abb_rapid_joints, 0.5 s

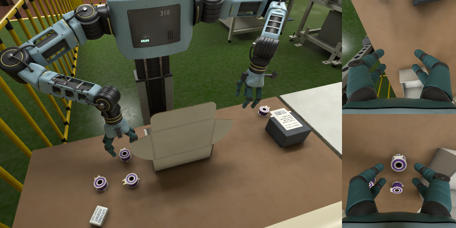R joints 65 64 -91 125 60 -73 -35, 387 -216 71, 14 1 -99, -18 98 -2, 61, tips 19 -38 131, 19 39 131, -19 39 131, -19 -39 131. L joints 77 90 -89 131 -95 75 31, 349 309 150, 3 -11 -99, 99 -16 4, 61, tips 19 39 131, 19 -38 131, -19 -38 131, -19 38 131. Torso joints 792. Base. Camera 882 -137 696, -69 16 -70, 26 97 -3
T_ROB_R: MoveAbsJ [64.8,64.2,-91.1,125.1,59.8,-73.4,-35.2], vmax, fine, tool0;
T_ROB_R: g_MoveTo 61.0;
T_ROB_R: Set_thumb [18.6,-38.5,131.2];
T_ROB_R: Set_index [18.6,38.7,131.2];
T_ROB_R: Set_middle [-18.6,38.7,131.2];
T_ROB_R: Set_ring [-18.6,-38.8,131.2];
T_ROB_L: MoveAbsJ [76.7,89.8,-89.2,130.7,-94.5,75.2,31.4], vmax, fine, tool0;
T_ROB_L: g_MoveTo 61.0;
T_ROB_L: Set_thumb [18.6,39.1,130.9];
T_ROB_L: Set_index [18.6,-38.1,131.3];
T_ROB_L: Set_middle [-18.6,-38.1,131.3];
T_ROB_L: Set_ring [-18.6,38.4,131.2];
Set_torso [791.6];
Set_base [0.0,0.0,0.0];

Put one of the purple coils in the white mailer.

T_ROB_R: MoveAbsJ [64.8,64.1,-91.1,125.1,59.7,-73.4,-35.2], vmax, fine, tool0;
T_ROB_R: g_MoveTo 61.6;
T_ROB_R: Set_thumb [18.6,-38.7,131.2];
T_ROB_R: Set_index [18.6,39.2,131.2];
T_ROB_R: Set_middle [-18.6,39.2,131.2];
T_ROB_R: Set_ring [-18.6,-39.2,131.2];
T_ROB_L: MoveAbsJ [67.9,101.9,-96.0,115.4,-91.8,57.8,32.9], vmax, fine, tool0;
T_ROB_L: g_MoveTo 61.5;
T_ROB_L: Set_thumb [18.6,39.3,131.3];
T_ROB_L: Set_index [18.6,-38.6,131.3];
T_ROB_L: Set_middle [-18.6,-38.6,131.3];
T_ROB_L: Set_ring [-18.6,39.2,131.2];
Set_base [0.0,0.1,0.0];
